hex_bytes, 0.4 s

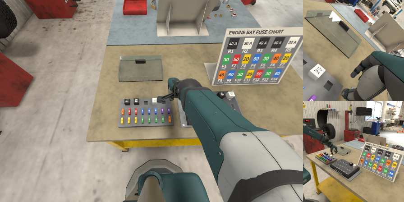R 94 512 309, 0 100 0, -3 0 100, 19, tips 15 23 124, 15 71 125, 6 44 74. Base. Head 88 62. Camera 613, 0 88 47, 100 0 0

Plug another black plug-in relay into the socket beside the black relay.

800800800800800800CD38008008008008008008008008002B0800800800800
